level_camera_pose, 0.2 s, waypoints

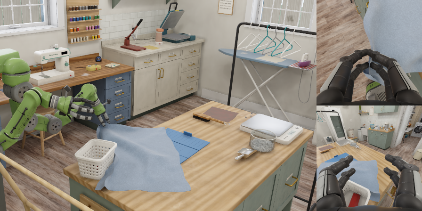R -277 639 1551, 96 24 11, 11 -1 -99, 74, tips 18 -45 147, 18 45 146, -18 45 146, -18 -45 146. L -286 959 2125, 38 91 17, 39 1 -92, 0, tips 19 1 146, 18 -8 148, -18 -6 146, -18 8 147. Camera 1924, 2 36 93, 100 -5 0
R431660638596524511511499401074t500500500i500500500m500500500r500500500 L428740781538591517539501408000t500500500i500500500m500500500r500500500

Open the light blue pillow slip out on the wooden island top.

R431660638596524511511499401075 L422738775535592516540501409000t500468476i500549459m500544463r500455463
